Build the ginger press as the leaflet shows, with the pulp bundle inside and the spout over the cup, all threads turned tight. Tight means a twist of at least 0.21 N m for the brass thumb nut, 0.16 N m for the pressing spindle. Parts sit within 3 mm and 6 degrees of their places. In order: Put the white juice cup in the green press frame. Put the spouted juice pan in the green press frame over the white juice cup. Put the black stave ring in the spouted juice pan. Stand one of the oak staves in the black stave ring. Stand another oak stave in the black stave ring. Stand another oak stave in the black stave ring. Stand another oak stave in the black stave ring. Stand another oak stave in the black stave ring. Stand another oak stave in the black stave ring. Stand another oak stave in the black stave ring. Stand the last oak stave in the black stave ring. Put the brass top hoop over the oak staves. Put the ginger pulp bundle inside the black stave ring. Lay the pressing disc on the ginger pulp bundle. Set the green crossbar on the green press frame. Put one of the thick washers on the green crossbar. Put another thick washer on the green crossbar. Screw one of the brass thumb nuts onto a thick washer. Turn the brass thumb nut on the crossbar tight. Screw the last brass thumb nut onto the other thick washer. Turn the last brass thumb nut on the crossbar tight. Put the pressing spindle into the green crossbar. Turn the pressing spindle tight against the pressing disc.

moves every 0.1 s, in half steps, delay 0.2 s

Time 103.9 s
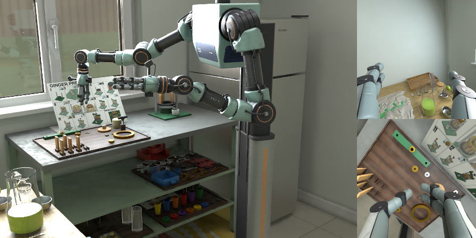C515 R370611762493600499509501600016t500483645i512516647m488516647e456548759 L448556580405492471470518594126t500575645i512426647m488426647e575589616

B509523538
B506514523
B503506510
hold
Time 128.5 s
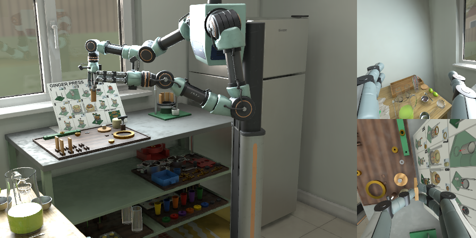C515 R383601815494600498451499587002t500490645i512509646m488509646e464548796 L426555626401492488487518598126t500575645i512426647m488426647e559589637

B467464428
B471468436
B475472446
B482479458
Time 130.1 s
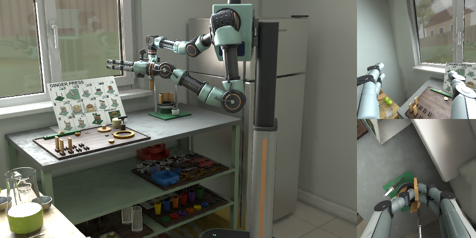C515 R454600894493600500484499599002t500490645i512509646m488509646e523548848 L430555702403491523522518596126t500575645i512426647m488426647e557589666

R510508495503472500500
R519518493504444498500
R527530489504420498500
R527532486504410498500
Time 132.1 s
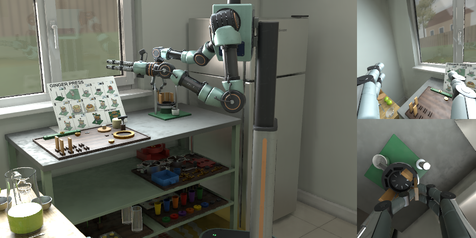C515 R465619889495600500401495512002t500490645i512509646m488509646e535561847 L429555701403492523522518596126t500575645i512426647m488426647e557589666

R507506498
R504508498
R503508497
R503508497
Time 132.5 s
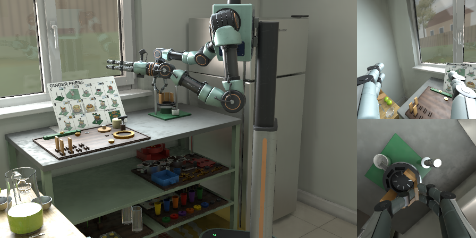C515 R466621889495600499401496512002t500490645i512509646m488509646e537562847 L429555701403491523522518596126t500575645i512426647m488426647e557589666

R503510497
R501510498
R501510498
R501506498
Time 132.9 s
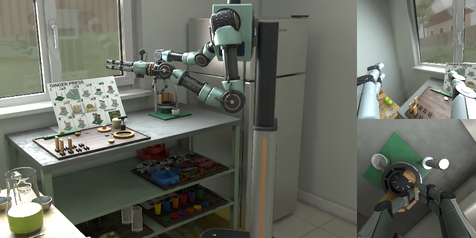C515 R467623889495600499401496512002t500490645i512509646m488509646e536562847 L429555701403492523522518596126t500575645i512426647m488426647e557589666

R503502497
R503500497
hold
hold
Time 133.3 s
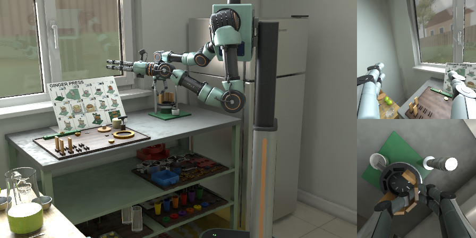C515 R466625889496600499401496512002t500490645i512509646m488509646e536562846 L429555701403492523522518596126t500575645i512426647m488426647e557589666

Rt500515493i500486494m500487495
Rt500506498i500495498m500495498
Rt500499500i500501500m500501500
Rt500498500i500502500m500502500
Rt500497500i500503500m500503500
Rt500497500i500503500m500503500
hold
Ri500503500m500503500
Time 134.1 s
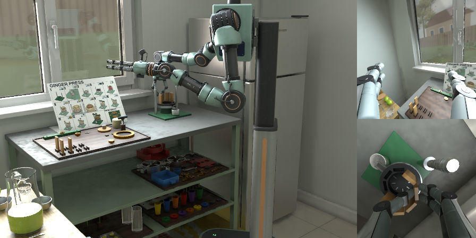C515 R467625889496600499401496512008t500487645i512512647m488512647e536562846 L429555701403492523522518596126t500575645i512426647m488426647e557589666

R501496498t500499500
Rt500499500
R501494498t500498500i500502500m500502500
R503478497
R501458498i500501500
R496450502500496500500
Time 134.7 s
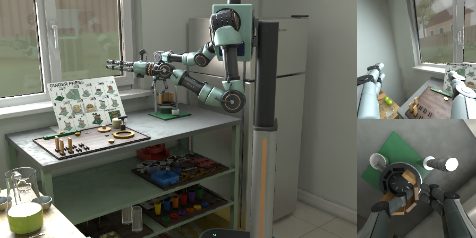C515 R466625889496600499401496512014t500484645i512515647m488515647e536562846 L429555701403491523522518596126t500575645i512426647m488426647e557589666

R485452506503490500500
R466452513506478500500
R445452519507468501500
R439456519507466501500
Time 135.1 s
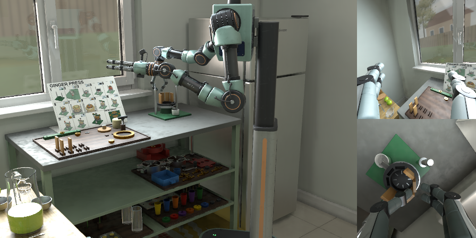C515 R466618890495600499401496510016t500483645i512516647m488516647e535560847 L429555701403491523522518596126t500575645i512426647m488426647e557589666

R449464517507470501500
R472478508506480500500
R493488502
hold
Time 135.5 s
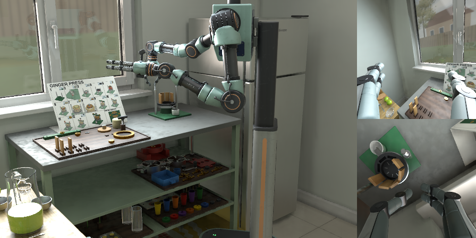C515 R454609894495600503401495487016t500483645i512516647m488516647e522549846 L429555701403492523521518596126t500575645i512426647m488426647e557590666

hold
hold
hold
B501501502
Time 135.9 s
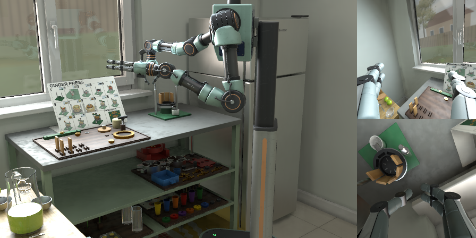C515 R453607895495600504402496483016t500483645i512516647m488516647e520547846 L429555701403491523521518596126t500575645i512426647m488426647e557589666

B503507510
B507515522
B511524536
B515532548
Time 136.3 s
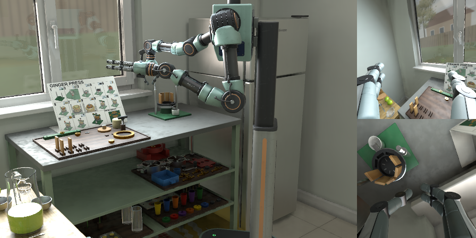C515 R452608894495600504402496483016t500483645i512516647m488516647e519547844 L429555701403491523521518596126t500575645i512426647m488426647e557589665

B518540559
B520547568
B521550574
B523554580
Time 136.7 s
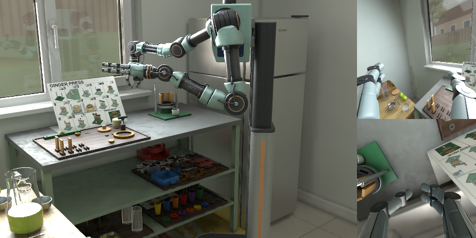C515 R423608865494600503405495470016t500483645i512516647m488516647e497547825 L427555671401492510508518598126t500575645i512426647m488426647e558589651

B523554580
B523556582
B521552578
B521550576
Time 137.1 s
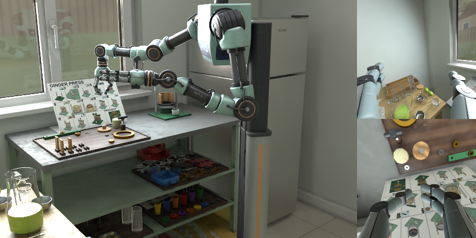C515 R385608808494600502414496450016t500483645i512516647m488516647e466547786 L432555619401492488486518597126t500575645i512426647m488426647e564589630

B520545568
B518540560
B514533550
B511526539
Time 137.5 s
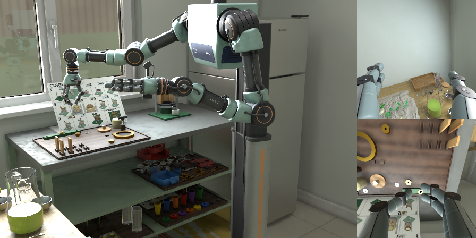C515 R362607746494600501426496432016t500483645i512516647m488516647e446547742 L447556571406492467466518592126t500575645i512426647m488426647e574589611

B508516525
B504508512
hold
hold
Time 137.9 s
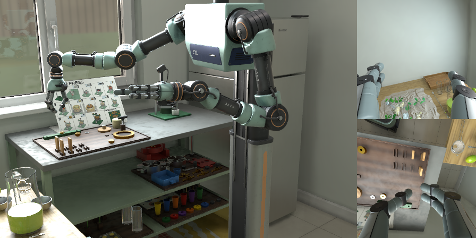C515 R355607711493600501435496424016t500483645i512516647m488516647e439547717 L461556547410492456456517588126t500575645i512426647m488426647e582589601

hold
hold
hold
hold
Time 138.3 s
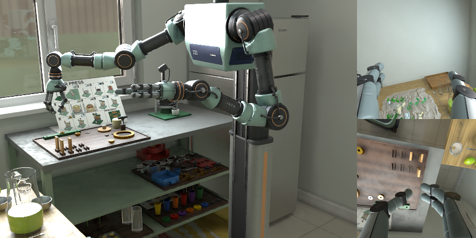C515 R355608711494600500435496424016t500483645i512516647m488516647e438547716 L461555548411491456455518587126t500575645i512426647m488426647e582589601

hold
hold
hold
R524524487500508497500
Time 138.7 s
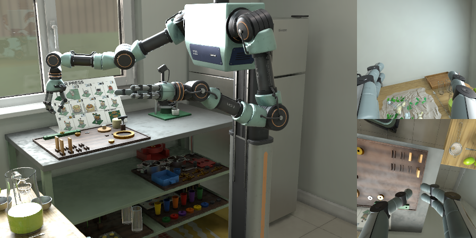C515 R355607710493600500435496424016t500483645i512516647m488516647e438547716 L461555546411492456455518587126t500575645i512426647m488426647e582589601

R547554472500518494500
R565582460499524492500
R569588462499526492500
R558580468500520494500
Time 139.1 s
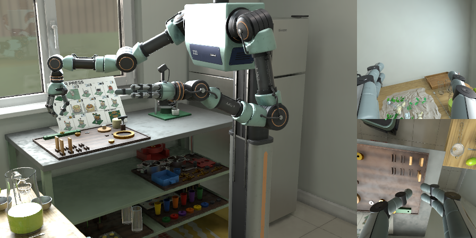C515 R357611708495600500433496426016t500483645i512516647m488516647e441552716 L461555547411491456455518587126t500575645i512426647m488426647e582589601

R541564480500514497500
R519536490
R507512498498502499500
hold
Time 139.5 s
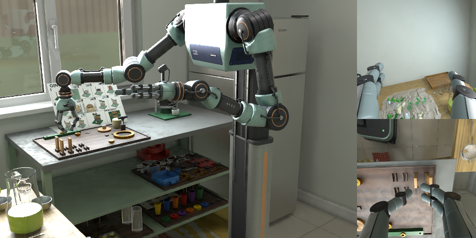C515 R370629701500600500421500439016t500483645i512516647m488516647e448562715 L461555547411491456455518587126t500575645i512426647m488426647e582589601

hold
R503514500
R503530500
R504534498
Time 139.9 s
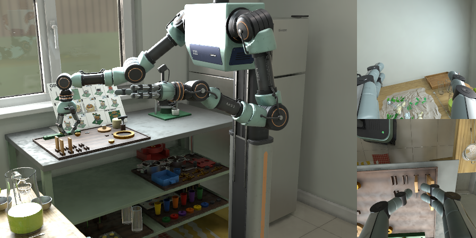C515 R370631701500600500420500439016t500483645i512516647m488516647e448562714 L461555547411492456455518587126t500575645i512426647m488426647e582589601

R504524498
R503514500502502501500
R502506501
hold
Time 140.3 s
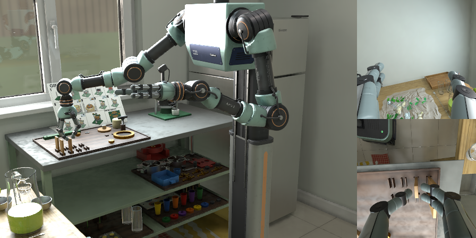C515 R370638700501600500421500439016t500483645i512516647m488516647e447561712 L461555547411492456455518587126t500575645i512426647m488426647e582589601

hold
hold
Rt500505500i500495500m500495500
hold
Rt500505500i500494500m500495500
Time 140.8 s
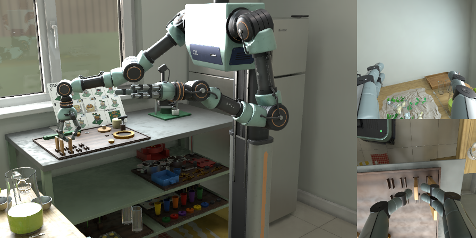C515 R370639701500600500420500440016t500483645i512516647m488516647e447561712 L461555547411491456455518587126t500575645i512426647m488426647e582589601

Rt500505500i500494500m500495500
Rt500505500i500494500m500495500
Rt500501500i500499500m500499500
Rt500508496i500493497m500494497
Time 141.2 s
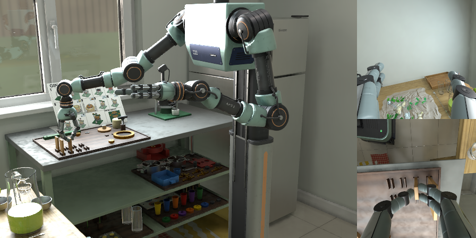C515 R370639701500600500420500440005t500488646i512510647m488511647e447561712 L461555547411492456455518587126t500575645i512426647m488426647e582589601

Rt500516492i500488494m500488494
Rt500521488i500483491m500484492
R503498500
Rt500520489i500483492m500484493
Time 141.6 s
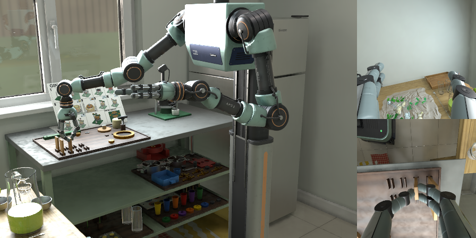C515 R370639701500600500420500440003t500489645i512509647m488510646e447561712 L461555547411492456455518587126t500575645i512426647m488426647e582589601

hold
hold
R503484500
R503472500
R506456502500494500500
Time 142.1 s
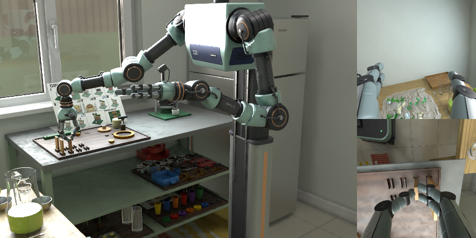C515 R370639701500600500420500440002t500490645i512509647m488510646e447561712 L461555547411491456455518587126t500575645i512426647m488426647e582589601

R507446504500484500500
R512436508498464499500
R516434509498444496500
R521434515498426496500
